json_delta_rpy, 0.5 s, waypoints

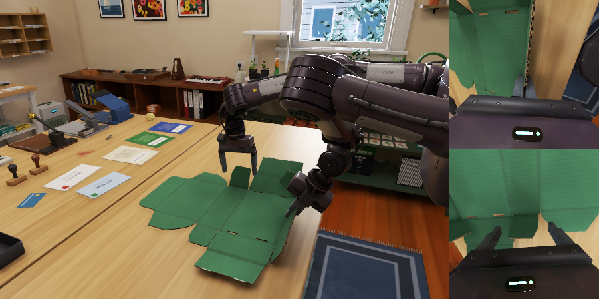R 639 -123 925, -11 0 -99, 99 -1 -11, 100. L 427 14 890, 47 0 -88, -88 1 -47, 3. Base. Camera 294 760 1416, 38 -83 -40, -91 -41 -1

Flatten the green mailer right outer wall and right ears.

{"right": {"position": {"x": -0.4, "y": 6.6, "z": 8.0}, "rotation": {"roll": -0.1, "pitch": -0.7, "yaw": 0.0}, "grip": 0.95}, "left": {"position": {"x": 0.8, "y": 0.3, "z": 3.0}, "rotation": {"roll": -1.2, "pitch": 0.2, "yaw": 0.0}, "grip": 0.02}, "base": {"forward": 0.2, "left": 0.1, "turn_left": 0.0}}
